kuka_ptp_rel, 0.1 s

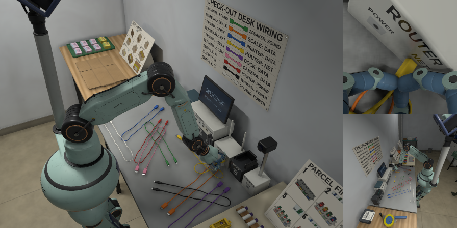R joints 22 52 109 -23 -22 77, 569 -204 30, 59 -11 -80, 18 -95 26, 1, tips 0 -11 133, 7 2 130, -6 5 134. Torso joints 322. Base. Camera -78 -919 1112, 36 68 -63, 88 -47 0

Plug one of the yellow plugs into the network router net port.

PTP_REL {A1 -0.02, A2 -0.03, A3 0.42, A4 0.39, A5 -0.37, A6 -0.40}
GRIP(4.7)
SET_thumb({thumb_x 0.0, thumb_y -6.0, thumb_z 2.0})
SET_index({index_x 5.1, index_y 3.0, index_z 3.1})
SET_middle({middle_x -7.9, middle_y 4.1, middle_z 3.0})
